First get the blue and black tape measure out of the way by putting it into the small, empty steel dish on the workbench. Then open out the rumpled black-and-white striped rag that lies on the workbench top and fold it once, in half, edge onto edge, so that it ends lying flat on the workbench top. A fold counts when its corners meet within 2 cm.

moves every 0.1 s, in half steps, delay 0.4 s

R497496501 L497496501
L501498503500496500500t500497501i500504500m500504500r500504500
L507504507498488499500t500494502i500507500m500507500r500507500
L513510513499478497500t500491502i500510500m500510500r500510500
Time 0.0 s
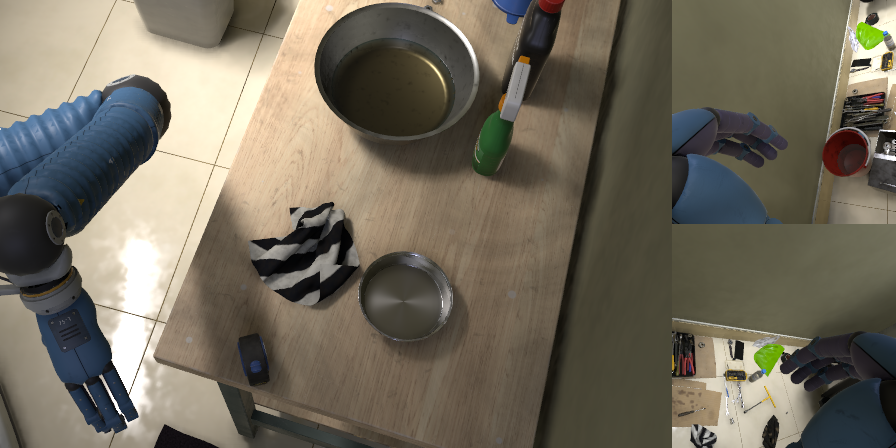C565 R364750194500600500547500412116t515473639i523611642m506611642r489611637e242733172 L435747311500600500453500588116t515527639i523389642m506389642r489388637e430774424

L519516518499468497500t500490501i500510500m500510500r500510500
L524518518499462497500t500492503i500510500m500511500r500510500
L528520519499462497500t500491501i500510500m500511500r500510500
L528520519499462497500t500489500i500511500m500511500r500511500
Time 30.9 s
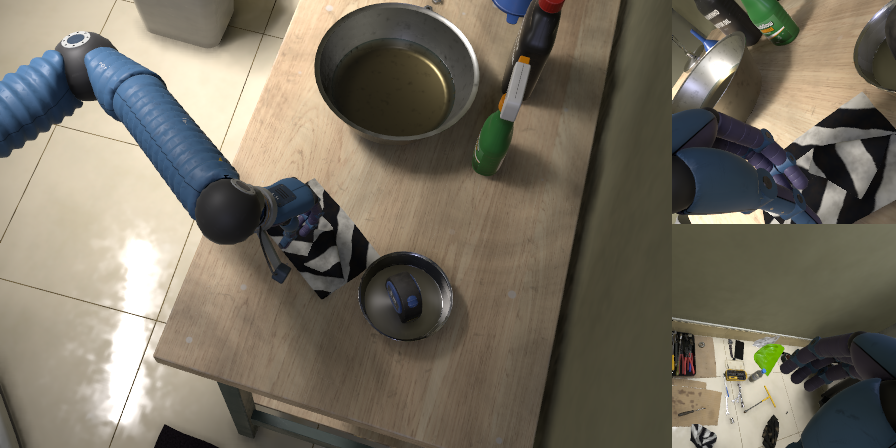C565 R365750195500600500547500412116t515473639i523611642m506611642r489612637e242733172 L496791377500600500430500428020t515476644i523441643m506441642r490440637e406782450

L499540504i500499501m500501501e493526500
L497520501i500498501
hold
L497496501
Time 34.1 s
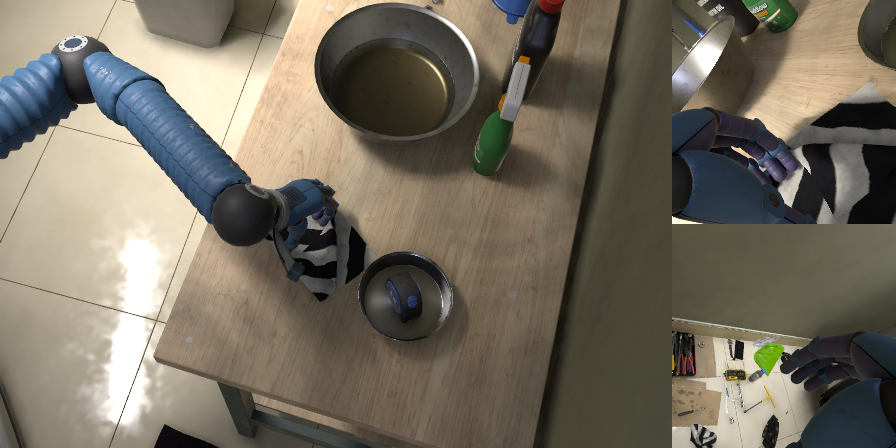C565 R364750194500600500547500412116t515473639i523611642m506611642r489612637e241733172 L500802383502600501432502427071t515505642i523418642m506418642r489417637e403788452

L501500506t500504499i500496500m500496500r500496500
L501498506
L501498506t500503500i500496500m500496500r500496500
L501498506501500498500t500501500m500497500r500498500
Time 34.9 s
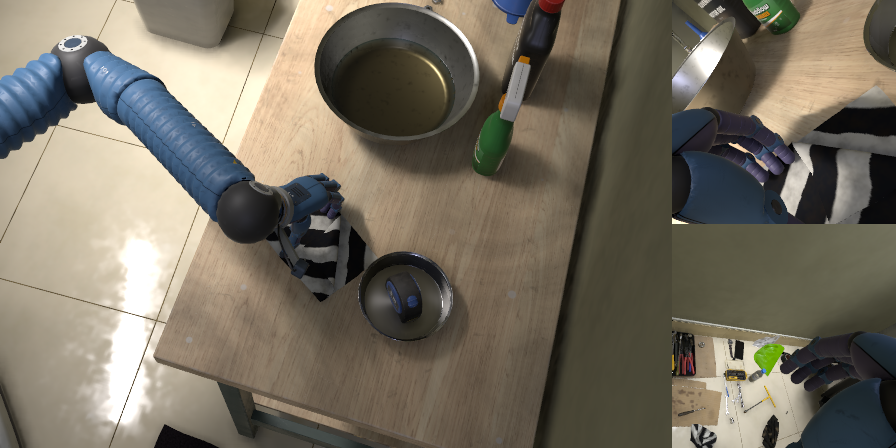C565 R364750194500600500547500412116t515473639i523611642m506611642r489612637e242733172 L502802385502600502432503427090t515513640i523409642m506408642r489408637e402788452

L501500506t500501496i500495500m500495500r500496500
L499498504t500496496i500499500m500499500r501500500
L501496506502500497500t500501498i500497500m500497500r500497500
L502494504t500499502i500499500m500499500r500499500
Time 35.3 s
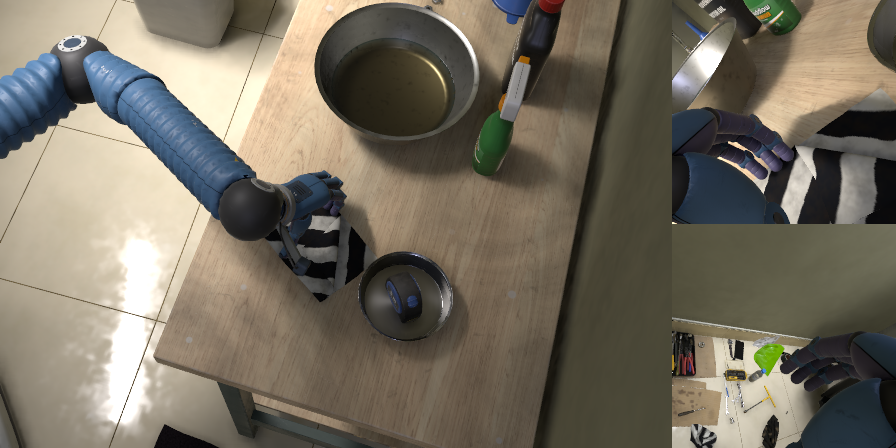C565 R364750194500600500547500412116t515473639i523611642m506611642r489612637e242733172 L503802386502600502432503427100t515520641i523405642m506405642r489404637e402788452

L501496506t500500504i500496500m500496500r500495500
L499498504t500497503i499500500m499500500r500499500
L501500506t501499502i500497500m500497500r500497500
Lt500498501i500501500m500501500r500501500
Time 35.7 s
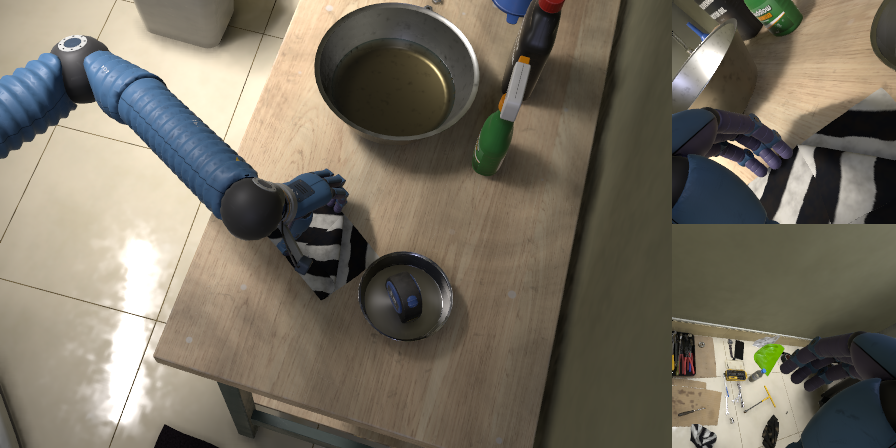C565 R364750194500600500547500412116t515473639i523611642m506611642r489612637e242733172 L503803387503600503432504427101t515518638i523402642m506402642r490402637e402788452

L501500506503500499500t500501501i500497500m500497500r500497500
L501500506t500499501i500498500m500498500r500499500
L501500506t500501500i500495500m500495500r500495500
L501500506t501503499i500493500m500493500r500493500
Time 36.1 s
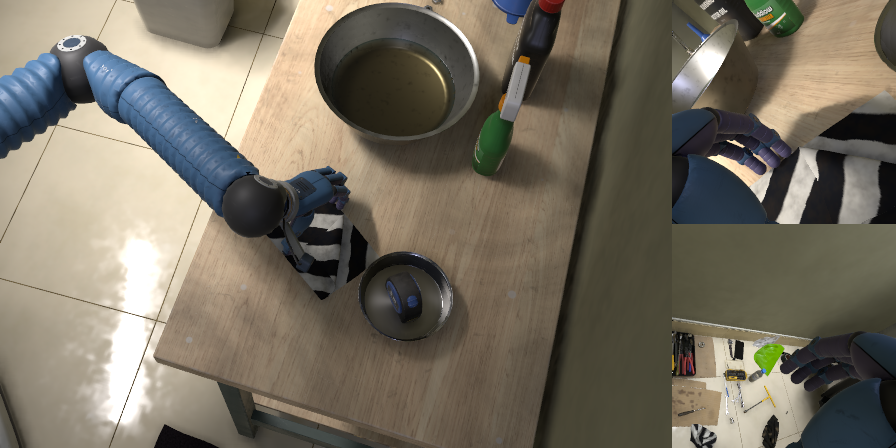C565 R364750194500600500547500412116t515473639i523611642m506611642r489612637e242733172 L504802387503600502432504427105t515519641i523399642m506400642r490399637e402788452

Lt501504498i500493500m500492500r500492500
Lt501503499m500495500
L497498501
hold
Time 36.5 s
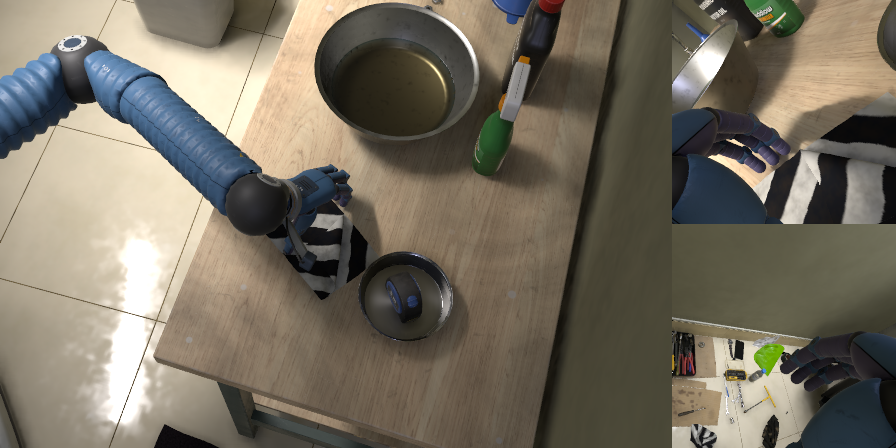C565 R364750194500600500547500412116t515473639i523611642m506611642r489612637e242733173 L505802388502600503432504427111t515522640i523396643m506396642r489395637e402788452

hold
L497484501t500499500
L497468501501502498500t500498501i500501500m500502500r500502500
L493458496501506498500t499496502i500504500m500505500r500505500
L491456492500510500500t499493502i500508500m500508500r500508500
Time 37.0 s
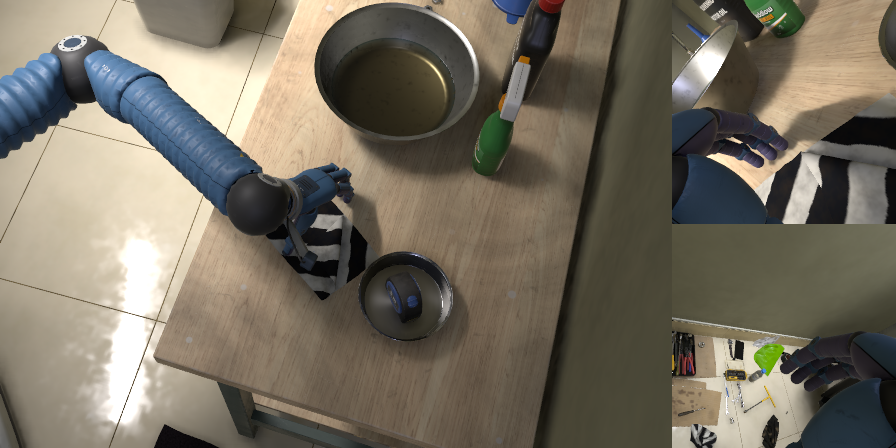C565 R364750194500600500547500412116t515473639i523611642m506611642r489612637e241733172 L505802388503600503432504427116t516527639i523390643m506390642r489389637e402788452

L492466490500520500500t500490502i500510500m500510500r500510500
L493480493500530500500t500490502i500510500m500511500r500511500
L491488492499534502500t500492503i500510500m500511500r500511500e490528501
L491490492499534502500t500489500i500510500m500511500r500510500e492530497
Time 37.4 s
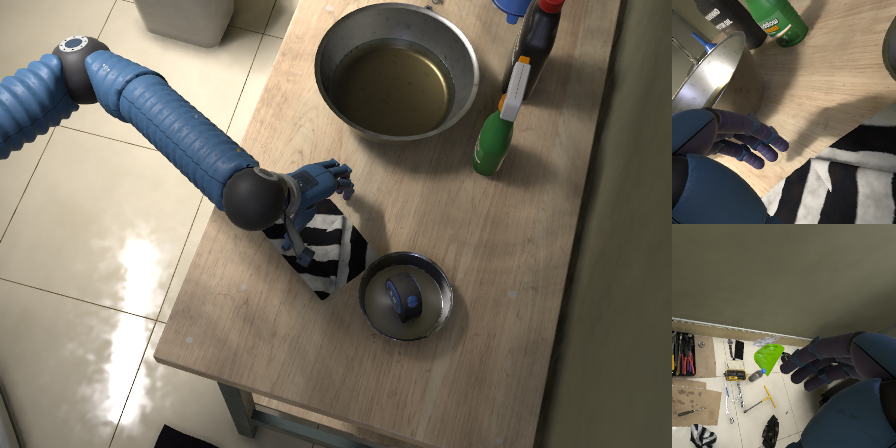C565 R364750194500600500547500412116t515473639i523611642m506611642r489612637e241733172 L505797388503600504430505429115t515524640i523393643m506393642r489392637e403787452

L492492487499534502500t500488500i500510500m500510500r500510500
L491492489499534502500t500491498i500510500m500510500r500510500
L491492489499534502500i500511500m500510500r500511500
L491492489499534502500i500511500m500511500r500511500
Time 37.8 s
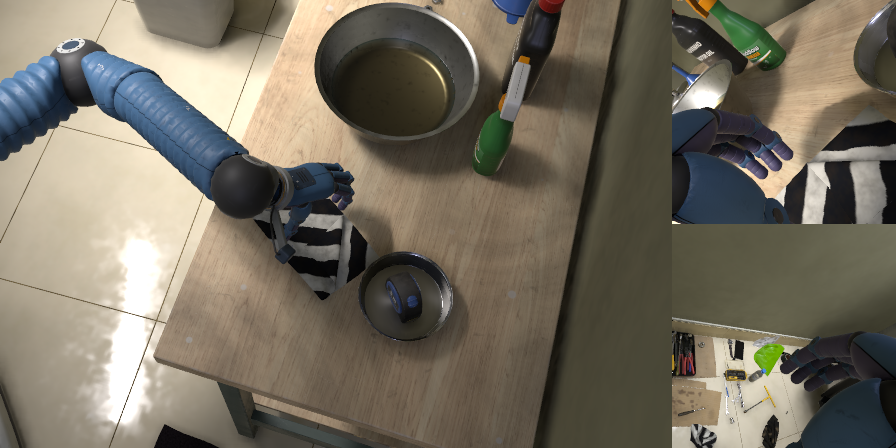C565 R364750194500600500547500412116t515473639i523611642m506611642r489612637e241733172 L503793385503600503415504448085t515509645i523408643m506409642r490408637e401792452

L489492488497534501500t500495499i500511500m500511500r500511500e488506507
L491492489498532499500t500495501i500511500m500511500r500510500
L491492492500526500500t500493501i500511500m500511500r500510500
L494494494499520502500t500491501i500510500m500510500r500510500
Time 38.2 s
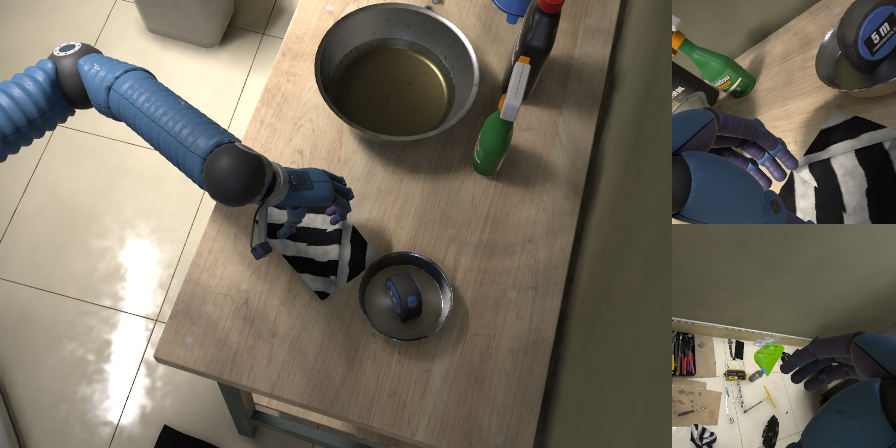C565 R364750194500600500547500412116t515473639i523611642m506611642r489612637e241733172 L502792383502600502405503468066t515502643i523420643m506421642r490420637e399794453

L495496497t500489501m500505500r500505500
Lt500489501i500505500m500504500r500505500
Lt500489500
Lt500497500m500501500
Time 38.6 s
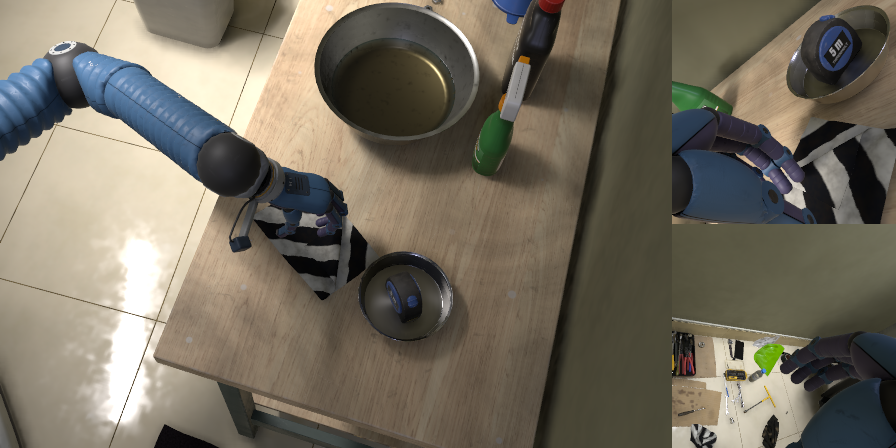C565 R364750194500600500547500412116t515473639i523611642m506611642r489612637e241733172 L500792380502600501400502491041t515493644i523436643m506437642r490435637e397795454

Lt500497500i499503498m500502499
L496496502500502500500i500502500m500502500r500502500
L489504509499514502500t500496500i500501500m500502500
L481512518499524502500t500496500
